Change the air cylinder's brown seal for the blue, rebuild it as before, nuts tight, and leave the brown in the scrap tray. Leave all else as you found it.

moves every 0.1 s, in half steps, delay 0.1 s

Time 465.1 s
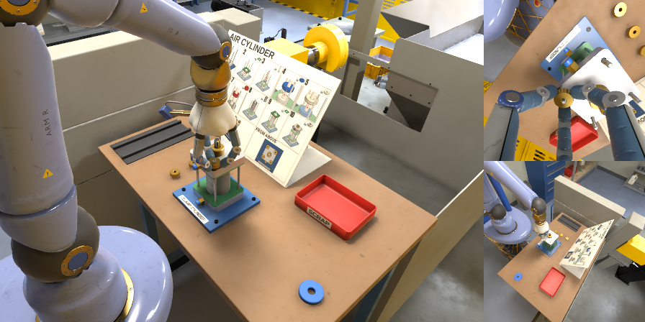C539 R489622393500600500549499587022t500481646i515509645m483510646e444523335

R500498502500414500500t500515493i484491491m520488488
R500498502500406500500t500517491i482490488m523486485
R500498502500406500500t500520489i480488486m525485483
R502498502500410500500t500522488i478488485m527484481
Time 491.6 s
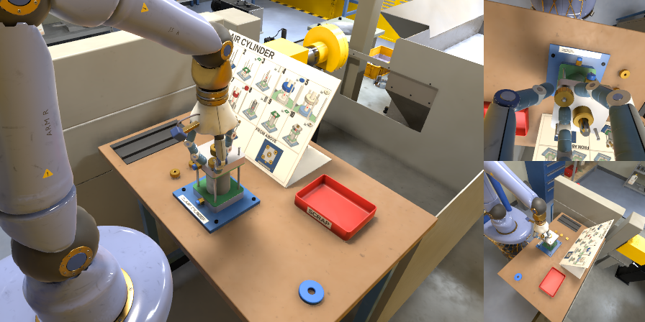C539 R489622393500600500480500598033t500475646i521512646m479512646e445523336

R500500500500594500500t500499500
R500500500500590500500
R500500500500574500500
R500500500500540500500
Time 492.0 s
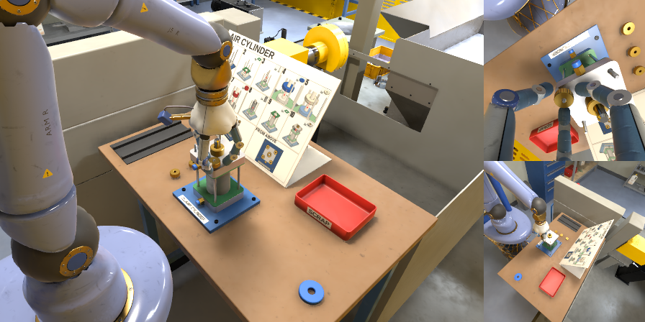C539 R489622393500600500547500588035t500474646i522512646m478513646e445523336

hold
hold
Rt500501500m501500500
Rt500504500i497498500m503498500
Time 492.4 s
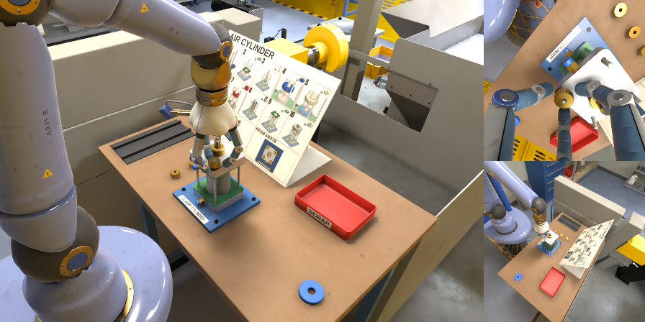C539 R489622393500600500556500583035t500474646i522512646m478513646e445523336

hold
Rt500504500i497498500m503498500
Rt500504500i497498500m503498500
Rt500507498i492496497m508495497
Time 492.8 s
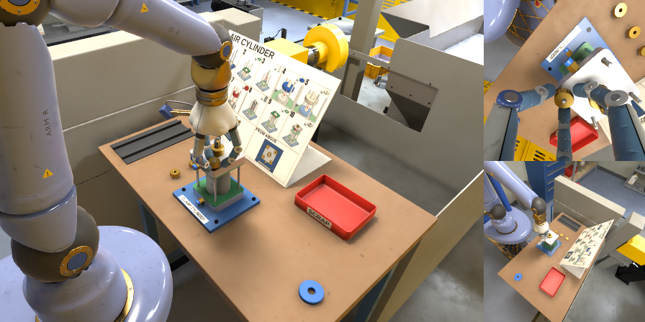C539 R489622393500600500556500583026t500479646i518510646m481511646e445523336

Rt500518491i477487487m523487487
Rt500520489i475486484m525486484
R500498500500498500500t500517491i479488487m522488486
R500498502500470500500t500515492i481490488m520489488
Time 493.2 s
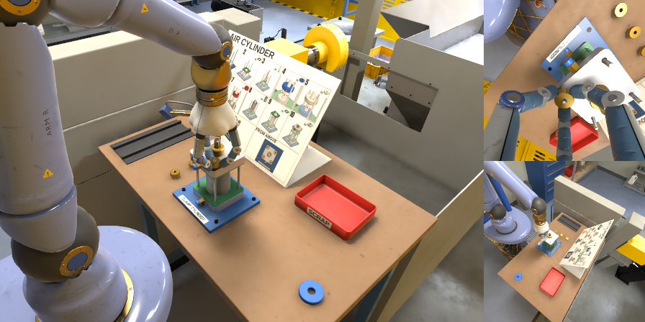C539 R489622393500600500555500583020t500482645i516508645m484509645e445523336

R500496502500434500500t500514493i482491489m519489489
R500496502502412500500i482491489m520490488
R500496502502404500500t500517491i480489487m523489486
R500496502500406500500t500519490i478488485m525488484
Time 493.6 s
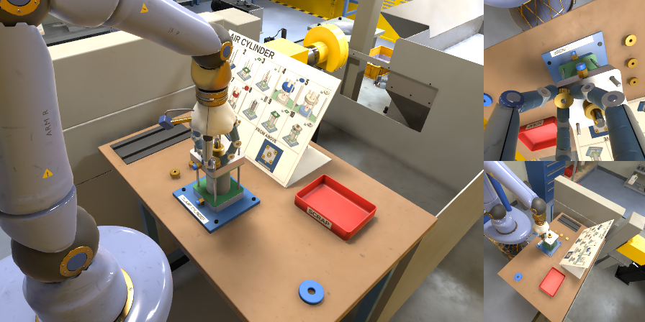C539 R489622393500600500499500600020t500482645i515508645m483508645e445523336

R502496502500412500500t500520489i477487484m526488483
R502496502500440500500
hold
hold
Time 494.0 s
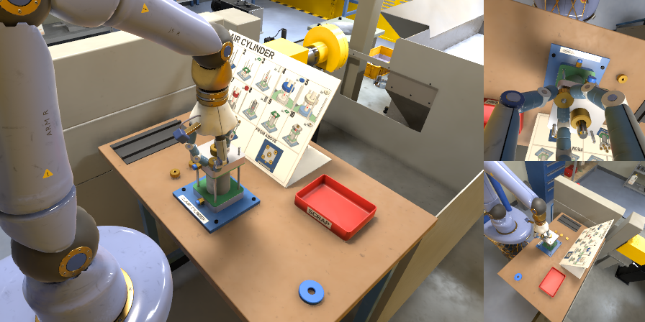C539 R489622393499600500456500590020t500482645i516508645m483508645e445523336

R500500500
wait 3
Rt500519490i477488485m525488484
Rt500509496i488494494m513494494
Rt500499500i499500500m500500501
Ri501500500m499500500
Rt500499500i501501500m499501500
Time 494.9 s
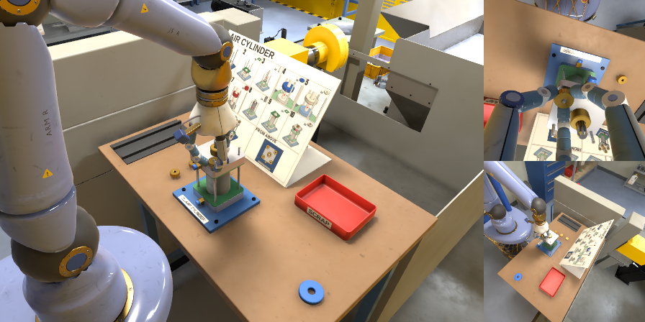C539 R489622393500600500457500590024t500480646i517509645m482509646e445523336

Rt500499499i501501499m499501499
Rt500498499i502501499m498502499
Rt500498500
hold
R500498500500524500500t500498501i502502501m498501501
R500498502500560500500t500497501i503502502m498502501
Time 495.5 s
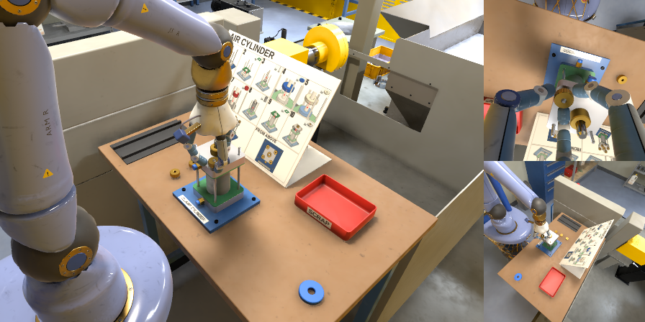C539 R489622393500600500459500591029t500477645i519510645m480511645e445523336

R500498502500584500500i503502502
R500498500500594500500i502502501
R500498500500594500500m499501501
R500500500500590500500
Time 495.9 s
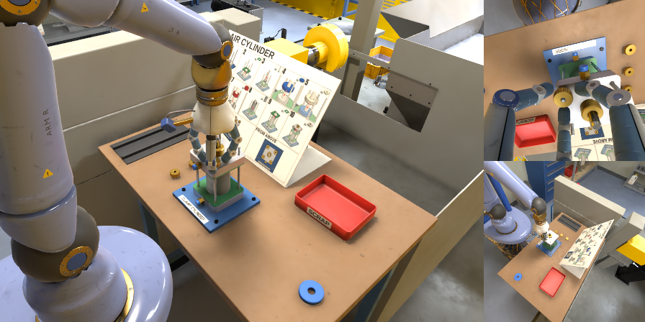C539 R489622393500600500521500598034t500475646i522512646m478512646e445523336

R500500500500564500500t500499500
R500498498500528500500
hold
R500500500
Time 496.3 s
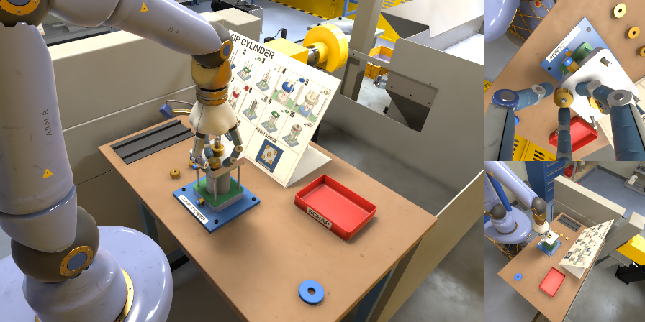C539 R489621393500600500557500582036t500474646i522513646m477513647e444523335

Rm501500500
Rt500504500i496498500m505497500
hold
Rt500504500i496498500m505497500
Ri499499500m501500500
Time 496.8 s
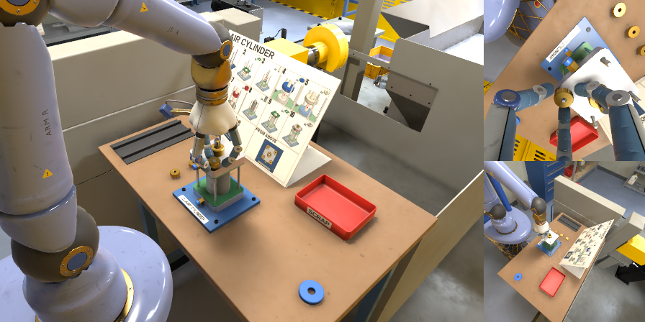C539 R489621393500600500556500583029t500477646i519511646m481511647e445523336

Rt500510496i487493494m514492493
Rt500521489i474485482m528484481
Rt500522488i473485481m529483479
Rt500516492i481489488m522486485
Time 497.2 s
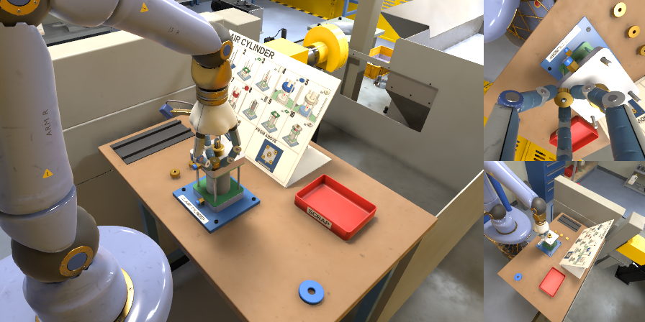C539 R489622393500600500556500583020t500481645i515508644m484510646e445523336

R500498500500476500500
R500498500500438500500t500516492i480489488m523485485
R498498500500414500500t500517491
R498498500500408500500t500520489i477487484m526483481
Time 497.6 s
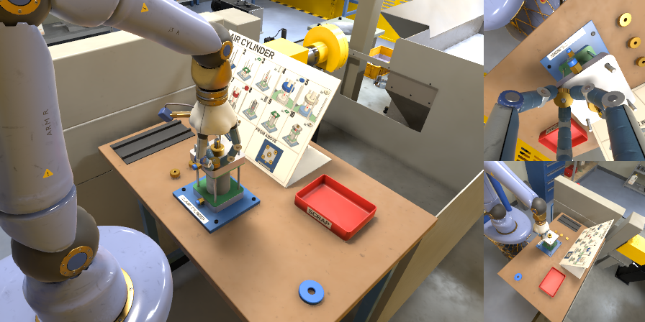C539 R489622393500600500528500596020t500481645i514508644m484510646e445523336

R500498500500408500500t500522487i475485481m529482477
R500498500500408500500t500525485i472483478m532481474
R500498500500434500500t500524485i473484479m532481475
R500498500500472500500t500525485i472484479
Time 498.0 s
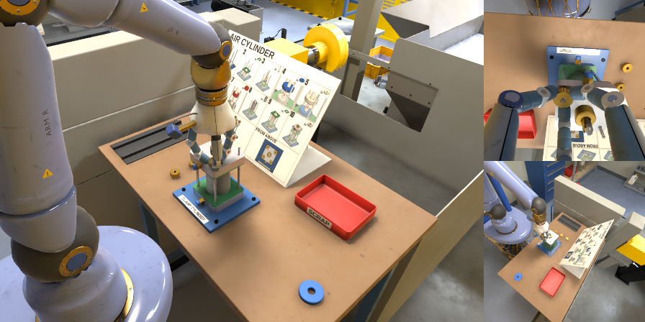C539 R489622393500600500462500592019t500482645i514508644m484509645e444523336

Rt500522487i475486482m528482478
Rt500517491i481489488m523485484
Rm522485485
Rt500508496i491494495m511492494
Rt500501500i499500500m501500500
Rt500499500i500501500m500501500
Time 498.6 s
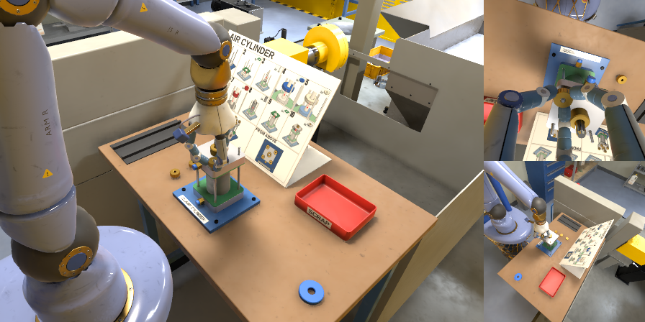C539 R489622393500600500456500590024t500479646i516509645m482510646e444523336

Ri501501500m499501500
Rt500499499i501501499m499501499
Rt500498499i501501499m499501499
Ri501501500
hold
R500500500500524500500t500499501i503501501m497501501
R500500500500560500500t500498501i504502501
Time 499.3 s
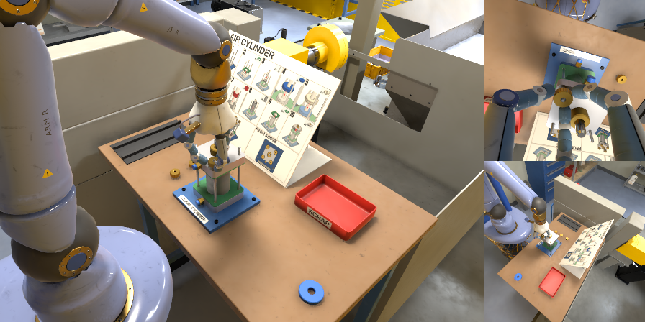C539 R489622393500600500463500593028t500477645i517510645m481511645e444523336

R500498500500584500500t500498502i504502502m497501501
R500498500500594500500i503502501
R500500500500594500500t500499501i502501501
R500500500500590500500
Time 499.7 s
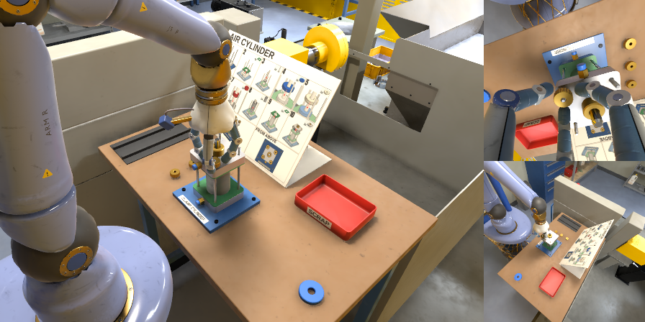C539 R489621393500600500530500595034t500475647i521512646m478512646e444523336

R500500500500564500500m499501500
R500498500502528500500
hold
R500500500500500500500
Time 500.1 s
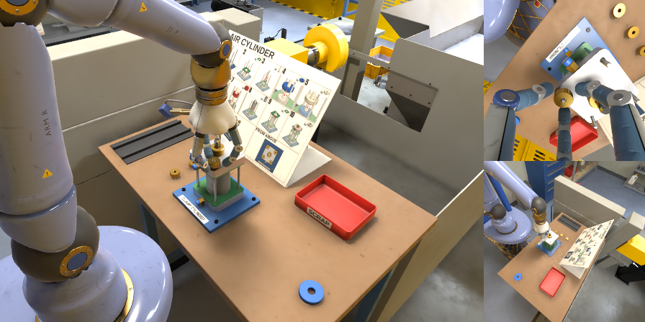C539 R489621393500600500556500583035t500475647i522513646m478513646e444523335

hold
Rt500501500
Rt500505500i496498500m504498500
hold
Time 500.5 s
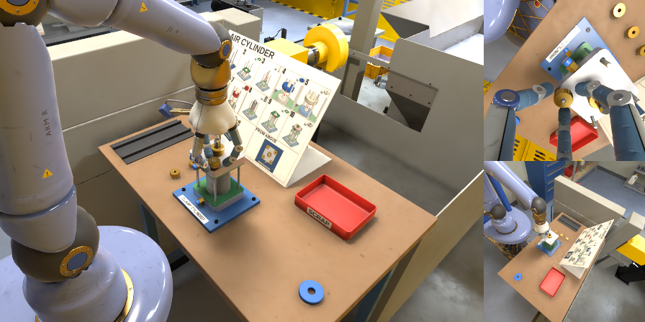C539 R489621393500600500556500583033t500476647i521512647m478513646e444523335

Rt500505500i496498500m504498500
Ri497498500m504498500
Rt500509496i490494495m510494495
Rt500517491i480488488m520488488
